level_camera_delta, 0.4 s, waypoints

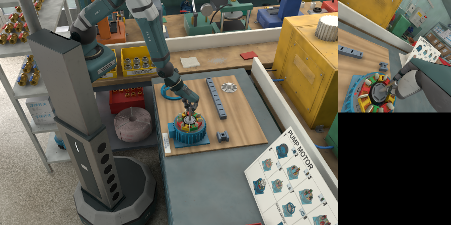R 64 935 1025, -1 100 3, 90 2 -44, 0, tips 16 36 124, 16 56 126, 7 45 62. Base. Camera 1113, -2 68 73, 100 4 0

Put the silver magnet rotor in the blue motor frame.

R500507500500500500501t504524490i505476489m500500500 B500500500
